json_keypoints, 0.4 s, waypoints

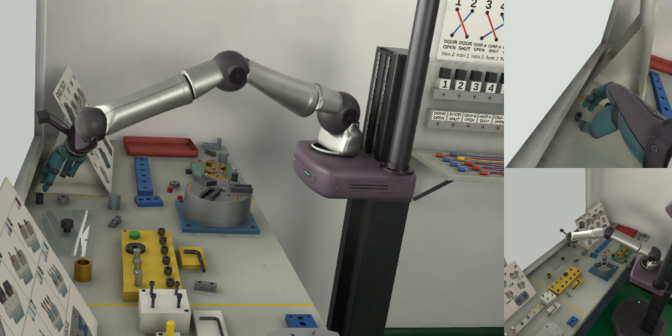R 806 26 56, 40 1 -91, 2 -100 0, 27, tips 15 26 125, 23 68 125, 6 67 125, -10 40 66, -21 39 59. Base. Camera 741 1627 631, -26 -92 -30, -97 23 11
{"arm": {"points": [758.0, 25.0, 165.4, 806.0, 49.3, 55.6, 807.0, 2.6, 55.7], "thumb": [14.5, 25.9, 124.7], "index": [23.4, 67.9, 125.2], "middle": [5.8, 67.1, 125.0], "ring": [-9.6, 40.4, 65.7], "little": [-20.9, 38.6, 59.4]}, "base": [0.0, 0.0, 0.000]}

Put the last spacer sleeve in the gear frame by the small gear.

{"arm": {"points": [771.0, 22.0, 131.1, 819.0, 46.4, 21.3, 820.1, -0.4, 21.3], "thumb": [14.8, 26.5, 124.7], "index": [23.3, 68.0, 125.2], "middle": [5.8, 67.2, 125.0], "ring": [-9.7, 40.4, 65.0], "little": [-20.7, 38.6, 59.4]}, "base": [-0.2, 0.0, 0.000]}
